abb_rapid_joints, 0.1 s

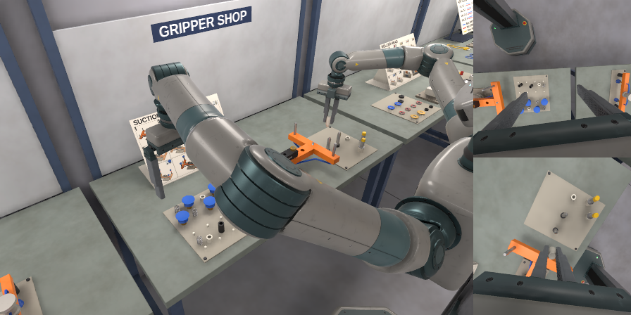R joints 118 48 -115 95 -73 85 117, 623 -340 190, 0 0 -100, -97 -26 0, 19. L joints -23 131 31 88 127 -92 18, 544 471 376, 0 0 -100, 0 100 0, 128. Torso joints 682. Base. Camera 9 785 887, 59 -55 -59, -69 -73 -2
T_ROB_R: MoveAbsJ [117.9,48.4,-115.5,95.3,-72.6,84.7,117.1], vmax, fine, tool0;
T_ROB_R: g_MoveTo 18.7;
T_ROB_L: MoveAbsJ [-22.9,131.5,30.6,87.7,127.5,-92.1,18.0], vmax, fine, tool0;
T_ROB_L: g_MoveTo 128.0;
Set_torso [681.6];
Set_base [0.0,0.0,0.0];

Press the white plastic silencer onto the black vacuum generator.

T_ROB_R: MoveAbsJ [118.0,42.0,-114.3,95.3,-70.3,83.8,118.1], vmax, fine, tool0;
T_ROB_R: g_MoveTo 0.0;
T_ROB_L: MoveAbsJ [-22.8,131.6,30.7,87.4,127.6,-92.4,17.9], vmax, fine, tool0;
Set_torso [679.0];
Set_base [-0.1,0.1,0.0];
